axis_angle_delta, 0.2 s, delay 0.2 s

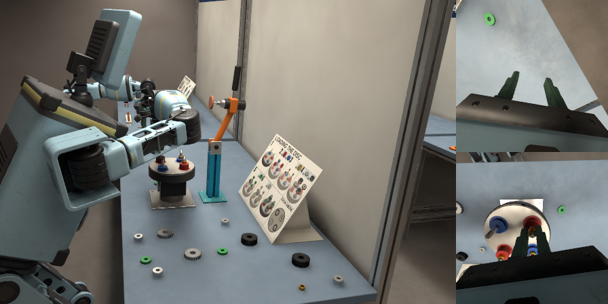R 443 124 200, 0 0 -100, 13 99 0, 17. L 526 423 193, 0 0 -100, -30 95 0, 52. Base. Camera -208 -1250 719, 55 77 -32, 82 -56 6

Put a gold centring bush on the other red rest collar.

right position: 0.1 -0.1 -1.0; gripper: 0.0
left position: 0.0 0.0 0.0
